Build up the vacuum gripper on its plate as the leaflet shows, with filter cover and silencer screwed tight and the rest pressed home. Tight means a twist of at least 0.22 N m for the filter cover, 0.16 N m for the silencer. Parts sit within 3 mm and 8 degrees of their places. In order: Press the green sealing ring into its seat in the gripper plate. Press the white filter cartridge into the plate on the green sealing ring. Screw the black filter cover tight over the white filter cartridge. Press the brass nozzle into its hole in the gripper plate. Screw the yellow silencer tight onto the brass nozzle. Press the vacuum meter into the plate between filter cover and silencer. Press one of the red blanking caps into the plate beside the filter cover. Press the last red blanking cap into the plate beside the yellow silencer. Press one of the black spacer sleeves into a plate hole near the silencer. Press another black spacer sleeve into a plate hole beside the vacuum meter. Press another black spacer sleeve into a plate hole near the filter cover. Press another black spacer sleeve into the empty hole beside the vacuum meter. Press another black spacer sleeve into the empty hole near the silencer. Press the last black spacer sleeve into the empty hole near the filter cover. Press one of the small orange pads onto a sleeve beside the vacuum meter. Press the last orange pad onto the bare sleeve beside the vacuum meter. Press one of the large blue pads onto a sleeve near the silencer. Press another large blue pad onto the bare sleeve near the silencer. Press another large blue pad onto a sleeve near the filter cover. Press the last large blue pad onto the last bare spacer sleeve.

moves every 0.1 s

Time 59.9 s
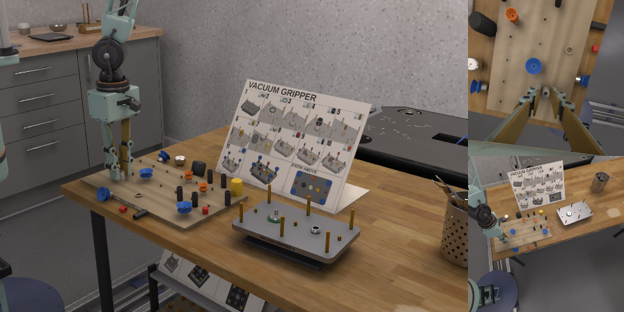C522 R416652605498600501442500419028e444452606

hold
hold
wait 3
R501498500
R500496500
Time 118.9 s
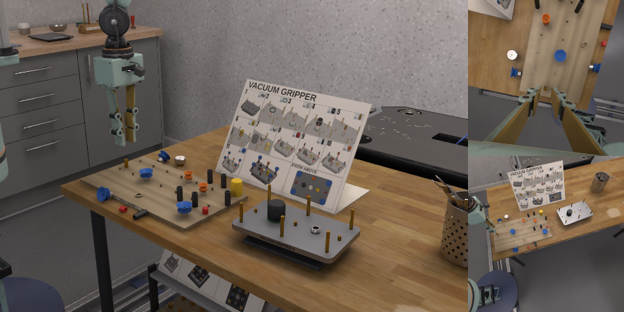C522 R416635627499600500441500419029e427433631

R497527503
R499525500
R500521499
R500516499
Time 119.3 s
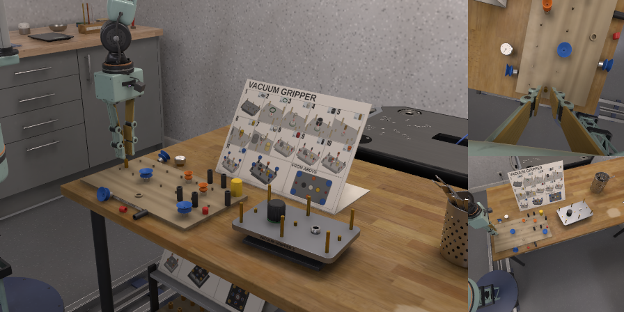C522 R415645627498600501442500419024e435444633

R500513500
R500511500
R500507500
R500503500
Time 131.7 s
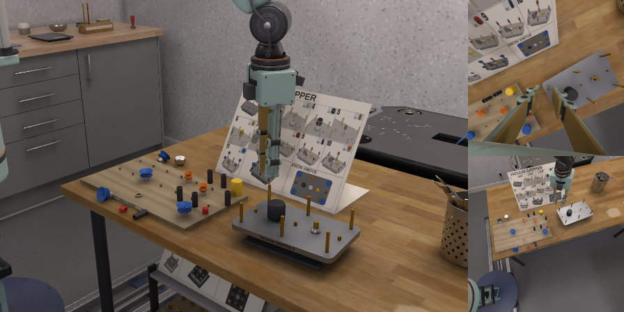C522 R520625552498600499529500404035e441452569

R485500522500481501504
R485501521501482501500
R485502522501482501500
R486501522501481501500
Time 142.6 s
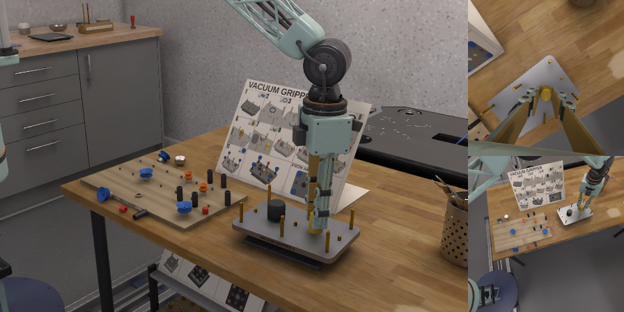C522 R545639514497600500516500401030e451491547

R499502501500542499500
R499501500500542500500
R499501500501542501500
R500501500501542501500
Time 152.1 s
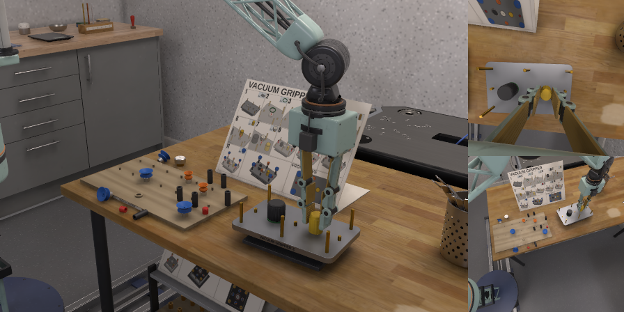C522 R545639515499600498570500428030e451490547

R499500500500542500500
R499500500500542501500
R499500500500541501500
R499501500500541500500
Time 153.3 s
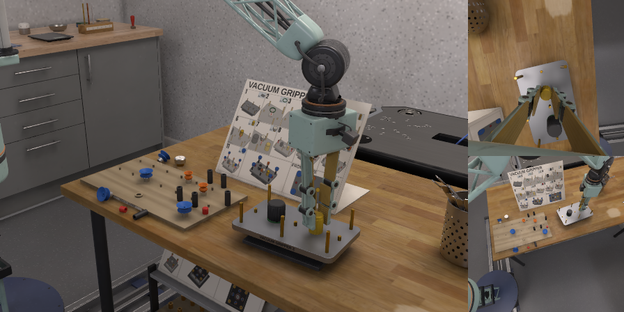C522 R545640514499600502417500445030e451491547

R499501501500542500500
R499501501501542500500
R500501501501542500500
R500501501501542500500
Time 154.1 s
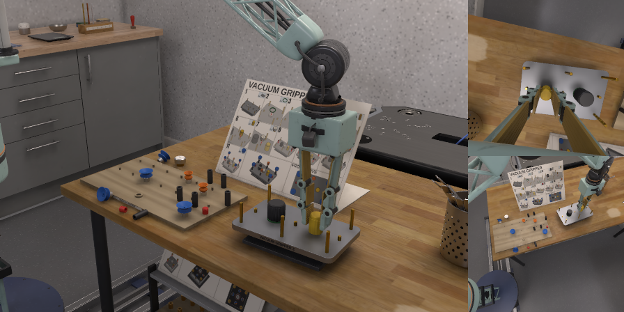C522 R545640514502600502425500566030e451491547

R500501501501542500500
R500501501501542500500
R500501501501542500500
R500501500501542500500
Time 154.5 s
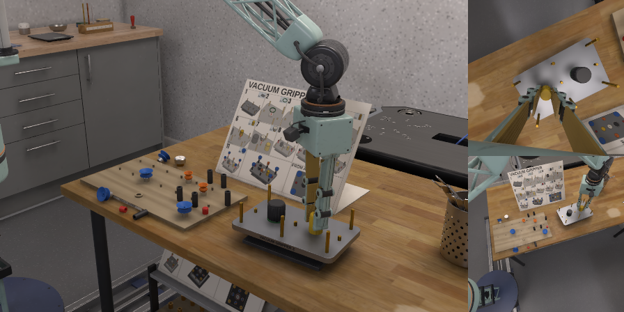C522 R545640514503600501469500595030e451490547

R500501500501539501500
R500501500501525500500
hold
hold
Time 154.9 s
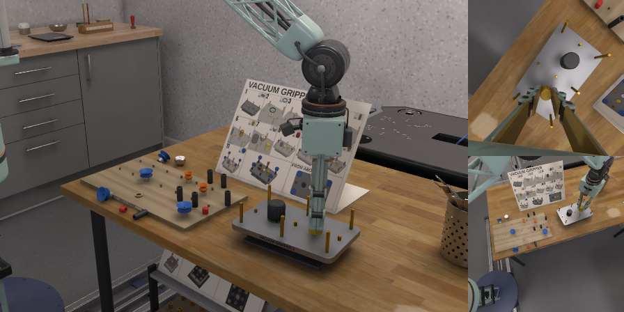C522 R545640514503600500513500599030e451491546

hold
hold
R500500500500500500515
R500500500500500500512
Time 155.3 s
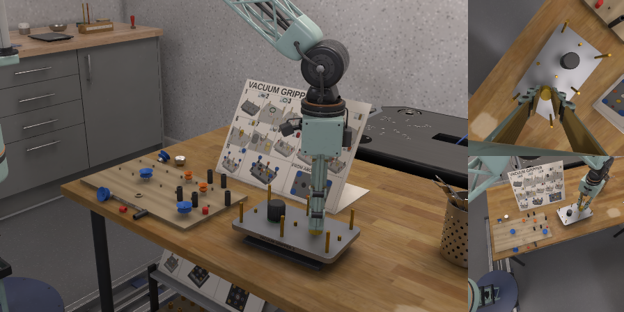C522 R545640514503600500513500599030e451490546

hold
hold
R501499500500497500500
R500499500500483500500
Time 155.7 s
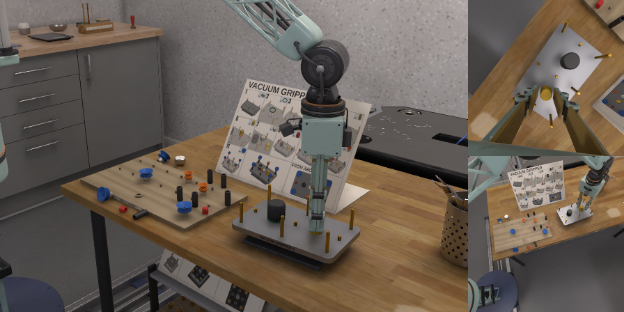C522 R545640514503600500512500599042e451490546

R500500500500467500500
R500500500500458500500
R500500500500457500500
R500500500500457500500
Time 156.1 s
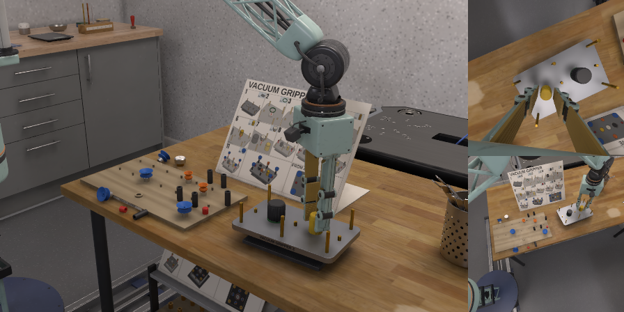C522 R545640514503600501467500594042e451490546

R500500500500458500500
R500500500500458500500
R500500500500458500500
R500500500500457500500
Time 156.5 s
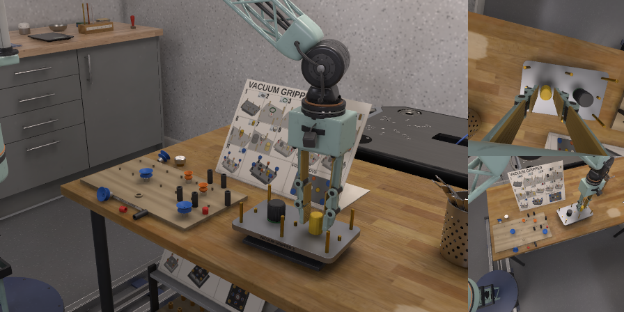C522 R545639514502600502418500557042e451491546

R500501500500457500500
R500500501500458500500
R500500501499458500500
R500500500499458500500
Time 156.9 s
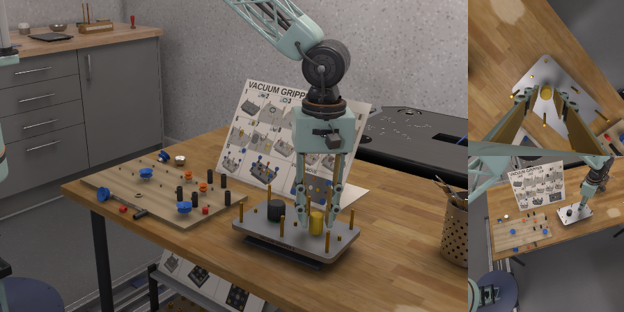C522 R545640514500600503400500491042e451491547

R500500500500458500500
R500500500500458500500
R499500500500457500500
R500500500500457500500
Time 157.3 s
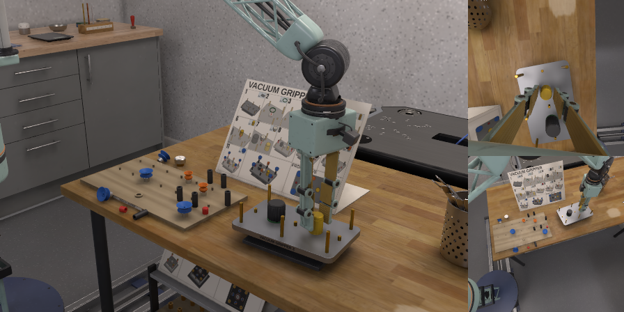C522 R545640515499600502424500435042e451491547

R500500499500458500500
R500500500500458500500
R500500500500458500500
R500500500500457500500
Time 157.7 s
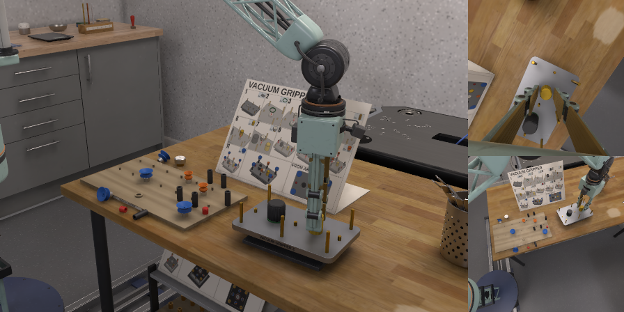C522 R545640514498600501476500403042e451491546

R500500500500458500500
R500500500500458500500
R500500500500458500500
R500501500500457500500
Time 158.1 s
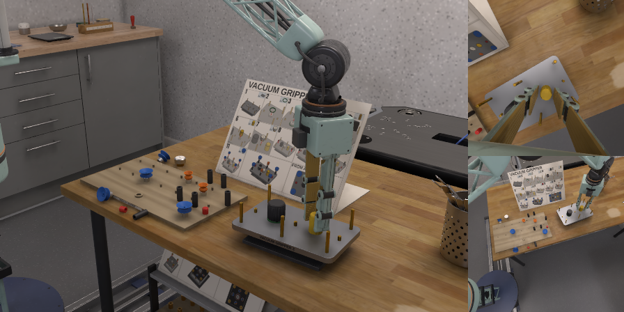C522 R545640515498600499536500407042e451491546

R500500500500457500500
R500500500500458500500
R500500500500458500500
R500499500500458499500
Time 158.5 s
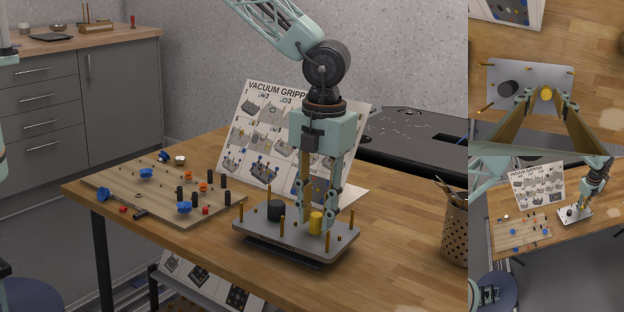C522 R545640515498600498584500445042e451491546

R500500500500457499500
R500500500500458500500
R500500500500458500500
R500500500500458500500
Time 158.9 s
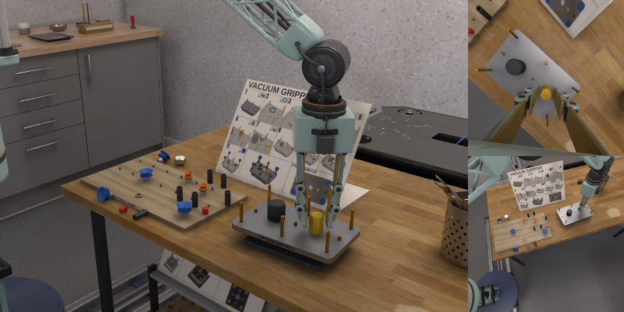C522 R545640515500600498600500496042e451491546

R500500500500457500500
R500500500500457500500
R500500500500458500500
R500500500500458499500
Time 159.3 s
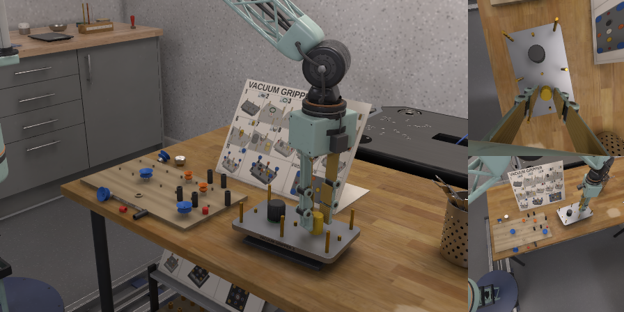C522 R545640515501600498579500562042e451491546

R501500500500467500500
R500500500500483500500
hold
hold
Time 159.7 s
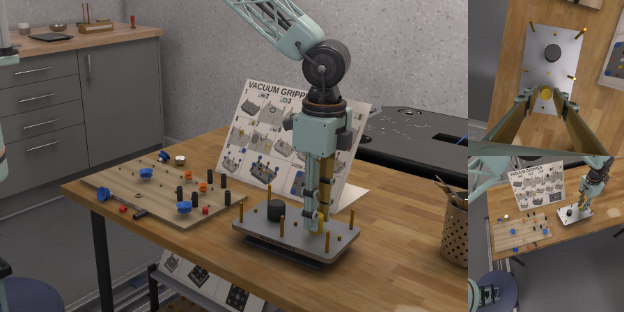C522 R545640515502600499556500583042e451491546

hold
R500501500500500500476
R500500500
hold
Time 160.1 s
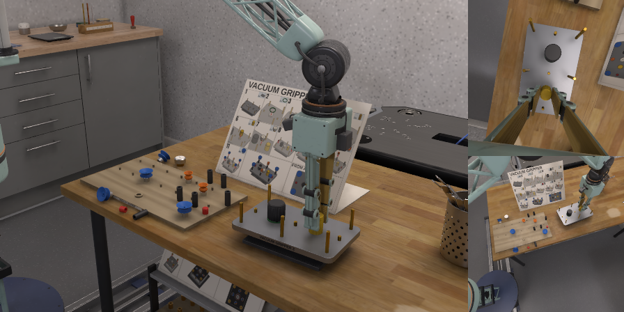C522 R545640515502600499556500583030e451491546

hold
hold
hold
R500500500500517500500
R500500500500534500500
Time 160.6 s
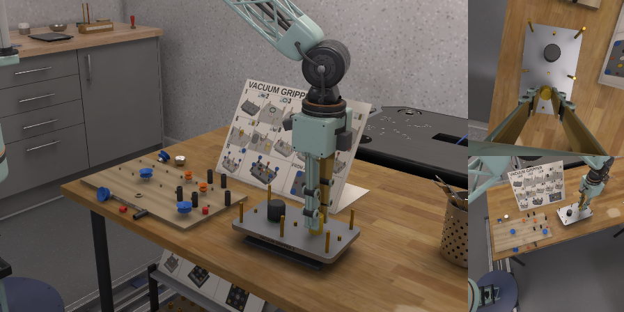C522 R545640515502600499563500578030e451491546

R500500500500543500500
R500500500500542500500
R500500500500542500500
R500500500500542500500
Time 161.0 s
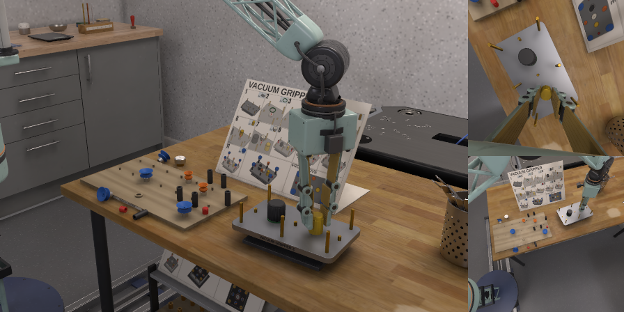C522 R545640515501600498596499527030e451491546

R500500500500542500500
R500500500500542500500
R500500500500542500500
R500500500500542500500
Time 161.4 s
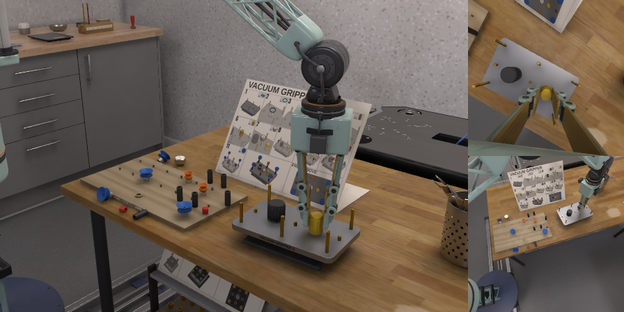C522 R545640515500600498594499466030e451491547

R500500500500542500500
R500500500501542500500
R499500500501542500500
R499500500501541500500
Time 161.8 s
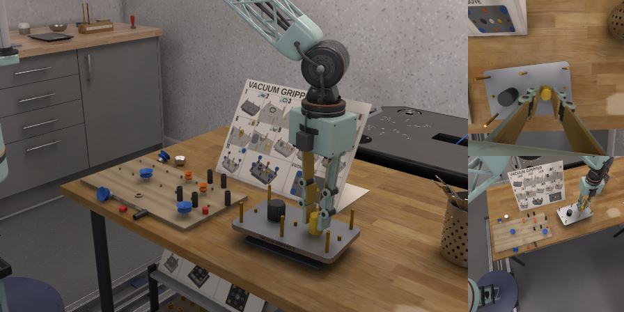C522 R545640515499600499558500418030e451490547

R500501500500542501500
R500501500501542501500
R500501501501542500500
R499500500500542499500
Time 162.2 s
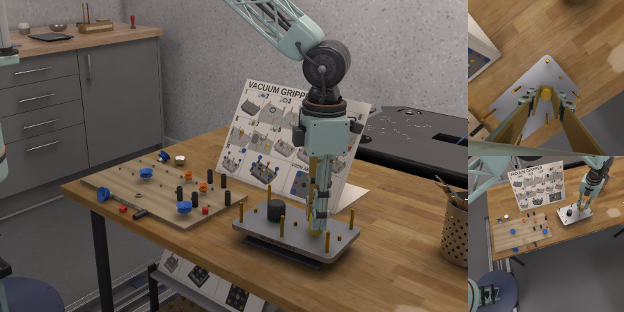C522 R545640514498600500501500400030e451491547

R500501500500542500500
R500501500501542501500
R500501500501542501500
R500501500500542500500
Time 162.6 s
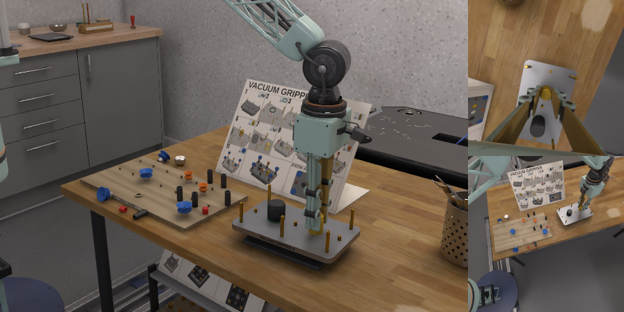C522 R545640514498600501443500418030e451491547

R500501500500541500500
R500501500500541500500
R500501500500542500500
R500501500500542500500
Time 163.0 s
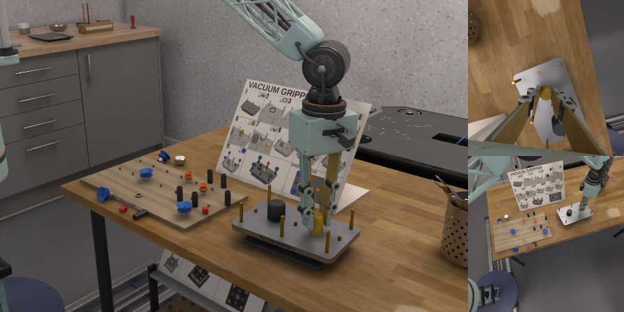C522 R545640514499600502409500458030e451491547

R500501500500542500500
R499501500500542500500
R500501500500542500500
R500501500500542500500
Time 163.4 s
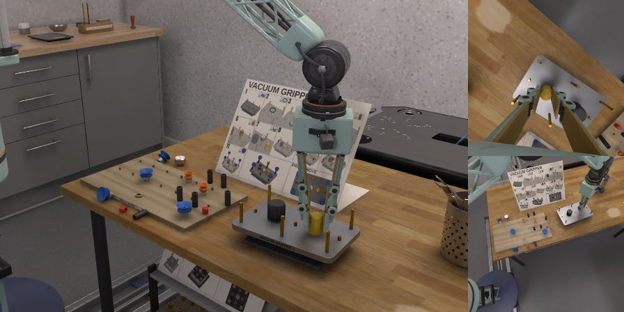C522 R545640514501600502403500525030e451491547

R500501500500542500500
R500501500500542500500
R500501500500542500500
R500501500500542500500
